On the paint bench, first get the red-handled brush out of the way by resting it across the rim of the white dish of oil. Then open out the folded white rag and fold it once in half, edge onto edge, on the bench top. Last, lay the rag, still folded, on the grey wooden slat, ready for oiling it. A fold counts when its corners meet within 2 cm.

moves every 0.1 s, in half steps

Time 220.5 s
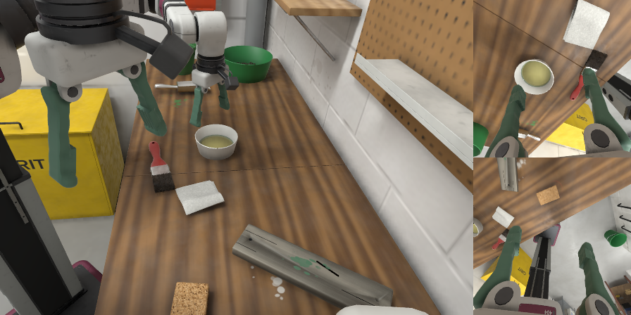C538 R471554315500600500440500420100e414518314 L491606424500600500440500420100e453546473

hold
R500494500e498494500 L500494500
R500480500e500480500 L500480500e500480500
R498464500e500464500 L498464500e500464500
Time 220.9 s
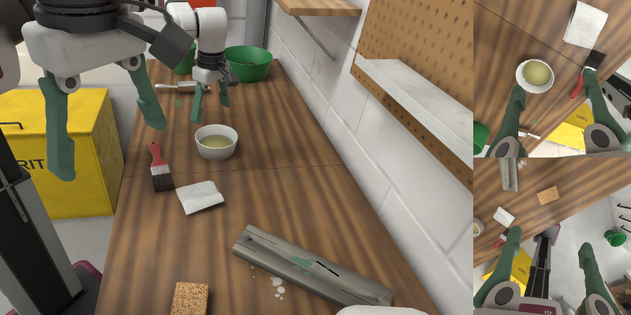C538 R471550315500600500440500420100e414516314 L491603423500600500440500420100e453544473

R498454500e498450504 L498454500e500450500
R498452500e496442506 L498452500e500446500
R498458500e500456502 L498458500e500456500
R500472500e504482494 L498472500e498480500
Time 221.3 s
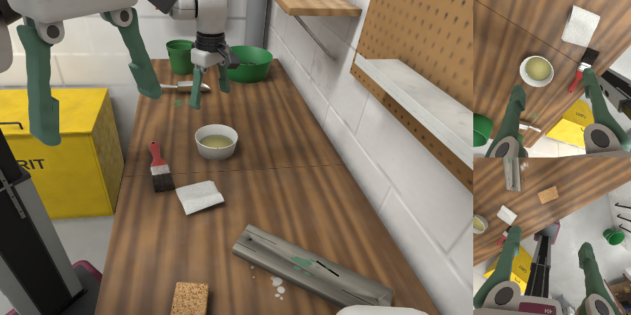C538 R471541315500600500440500420100e414505314 L491593424500600500440500420100e453533473

hold
hold
L502500500
R500498500
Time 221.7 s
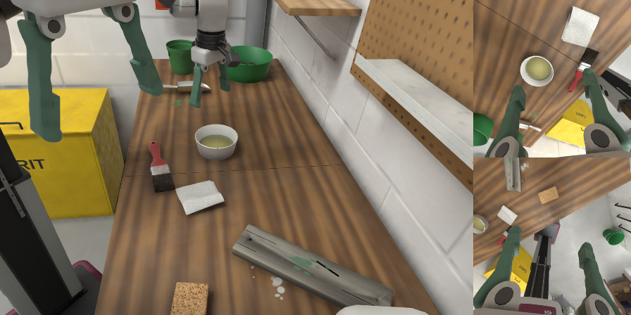C538 R471540315500600500440500420100e414505314 L491593423500600500439500420100e453533473

hold
L494502498500502500480
L480516495502512502500
L461532490504522504500
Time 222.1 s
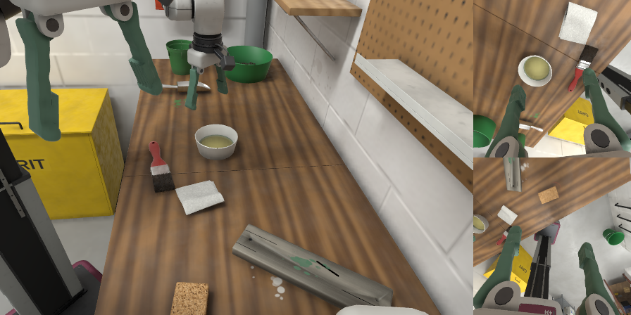C538 R471540315500600500440500420100e414504314 L488595423499600501435500424100e452535473

L441548484502528508500
L425562481497534512500
L423572479491538513500
L425576481489538509500
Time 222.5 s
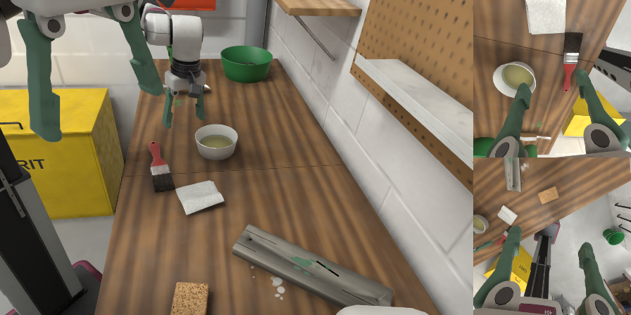C538 R471540315500600500440500420100e414504314 L472610418491600498417492445080e445558472

L431580480486534505500
L439586482486528499500
L449590485490520493500
L459588488497514488500
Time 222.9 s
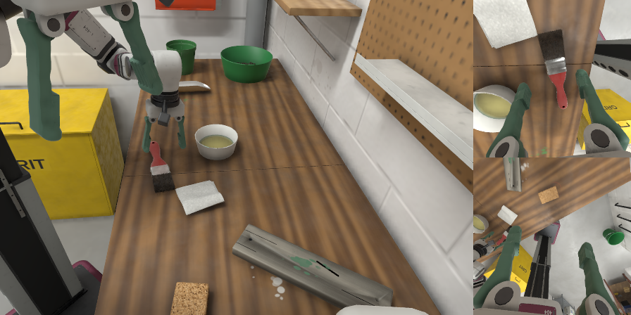C538 R471540315500600500440500420100e414504314 L460629415492599491408489463080e421585461

L476574493509510485500
L488554497519508485500
L494528498515504491500
hold
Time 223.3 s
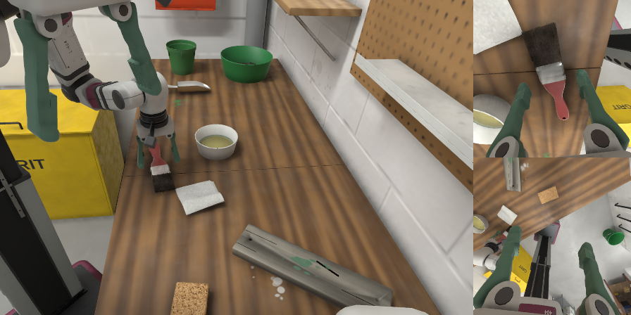C538 R471540314500600500440500420100e414504314 L456639414499600499406499467080e403598441

L502500502502500498500
hold
hold
L500500500500500500496
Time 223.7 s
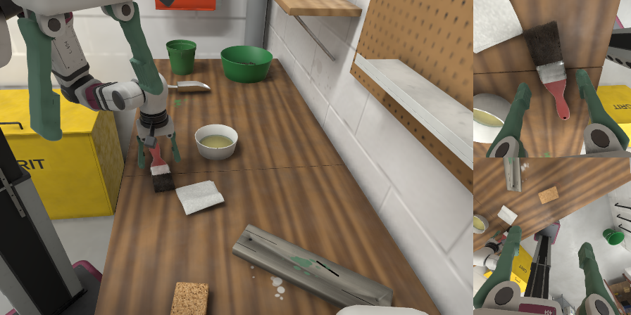C538 R471540315500600500440500420100e414504314 L457639415500600500406500467080e403598440

L502504498
L502508498
L502510500500498500500
L502510502
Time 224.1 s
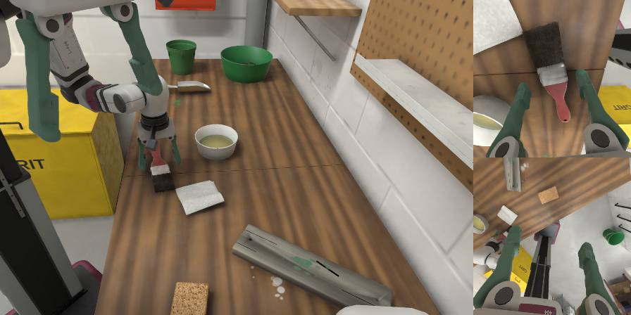C538 R471540314500600500440500420100e414504314 L457641414500600500406500466080e403598440

L502508502500498500500
L502508502
L502508502
L500508500
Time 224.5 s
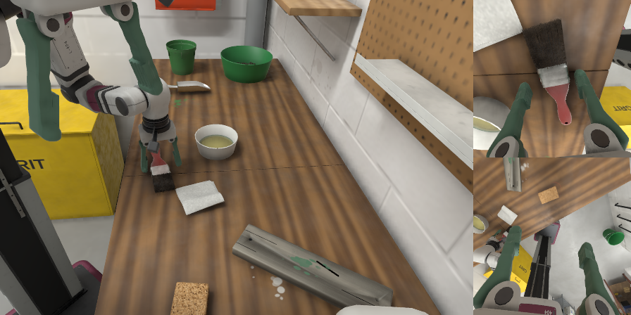C538 R471540315500600500440500420100e414504314 L458643415500600500406500465076e403598440

L500508500
L500508500
L500510500
L500510500
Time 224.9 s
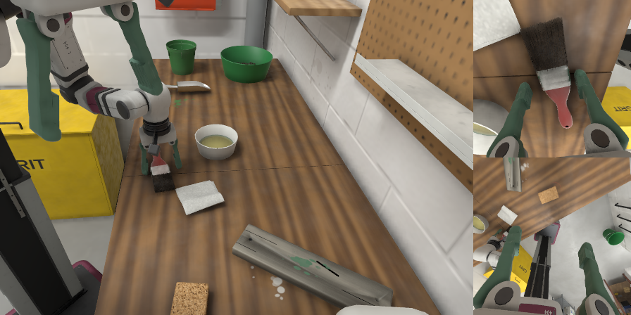C538 R471540315500600500440500420100e414504314 L458645415500600500406500466076e402598440

L500508500
L500508500
L498508500
L498508500
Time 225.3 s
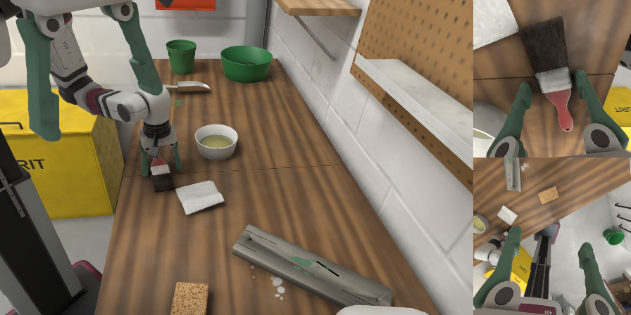C538 R471540315500600500440500420100e414504314 L458646415500600500406500466076e402598439

L500500500
hold
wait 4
L500496500500500500484
L500492500500500500490
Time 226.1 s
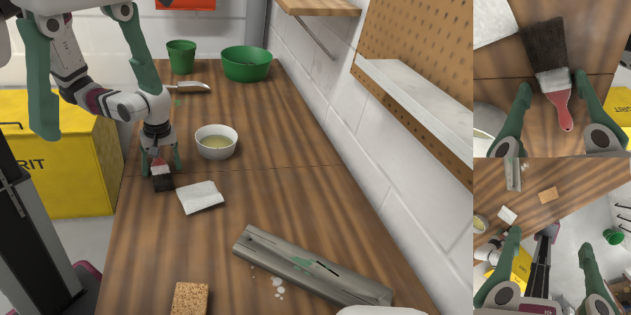C538 R471540315500600500440500420100e414504314 L458646415500600500406500466076e402598439

L500494500500500500460
L500498500500500500460
L500500500500500500460
L500500500500500500460
